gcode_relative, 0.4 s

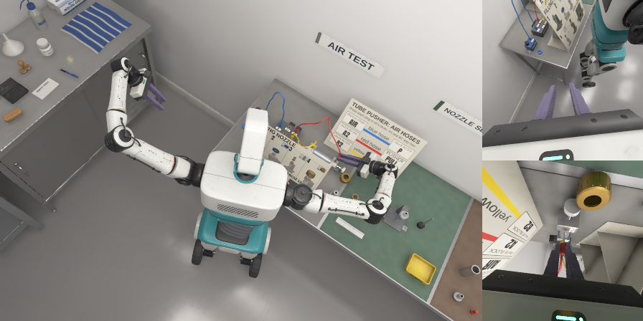R 410 -459 972, 36 80 -48, -92 40 -1, 14. L 335 428 1234, 4 -52 -86, -100 -9 0, 35. Base. Camera -527 5 2592, 44 2 -90, 20 -98 8

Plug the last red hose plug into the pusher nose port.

T1 G91 G1 X0.2 Y0.2 Z-12.3 A0.0 B0.0 C0.0 S0.0
